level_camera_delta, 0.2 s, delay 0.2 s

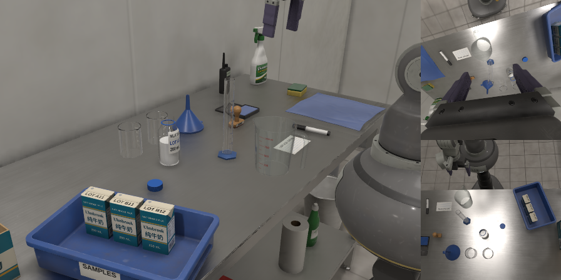R 172 174 1012, -7 99 8, -66 2 -75, 94. Camera 594, 0 42 91, 100 -1 0

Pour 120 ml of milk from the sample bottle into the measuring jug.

R420551457513509513500
